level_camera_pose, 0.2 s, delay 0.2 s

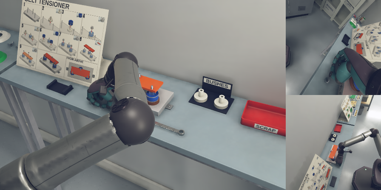R -194 762 855, 0 100 0, -90 0 43, 3, tips 17 34 106, 18 58 108, 6 45 63, -10 43 56, -22 42 51. Base. Camera 1641, -4 64 77, 100 6 0
R452691464500600500410500543003t500500500i500500500m500500500r500500500l500500500 B500500500

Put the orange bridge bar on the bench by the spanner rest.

R452685464500600500410500543010t500496500i499507500m500498507r500498504l500499503
